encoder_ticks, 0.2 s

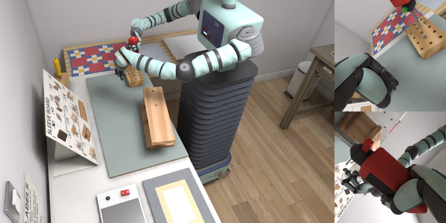R joints 7 57 -13 115 -57 39 12, 445 -200 1123, 89 44 -8, -44 90 6, 5, tips 14 31 101, 17 54 102, 3 44 96. L joints 72 9 -53 52 98 -77 -11, 528 -91 1019, -2 9 -100, -19 98 9, 0, tips 18 -37 68, 15 -40 105, 5 -37 62. Torso joints 370. Base. Camera 809 977 1867, -33 -63 -70, -90 42 5
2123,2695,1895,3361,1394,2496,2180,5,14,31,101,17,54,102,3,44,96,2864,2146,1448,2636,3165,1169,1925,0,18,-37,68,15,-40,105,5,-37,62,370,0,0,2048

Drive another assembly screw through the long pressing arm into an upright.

2122,2696,1895,3359,1395,2498,2179,0,17,56,88,17,36,96,4,41,95,2864,2147,1448,2637,3164,1169,1926,0,18,-37,68,15,-39,105,5,-37,62,370,0,0,2048
